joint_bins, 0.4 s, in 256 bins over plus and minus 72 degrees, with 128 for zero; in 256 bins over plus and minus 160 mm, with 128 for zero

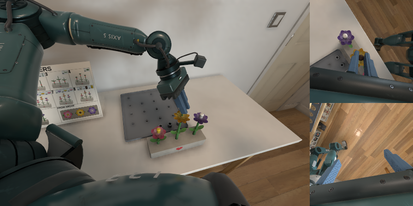R joints 121 1 82 107 58 87 70, 230 -542 1149, 0 0 -100, 0 -100 0, 110. L joints 115 45 -111 116 -58 55 -34, 393 67 1066, -4 -50 -87, -100 7 0, 14. Torso joints 424. Base. Head 26 44. Camera 103 36 1355, 65 31 -70, 44 -90 0

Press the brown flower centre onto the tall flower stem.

128 128 128 128 128 128 128 255 128 129 128 129 128 128 128 20 128 128 128 128 128 128
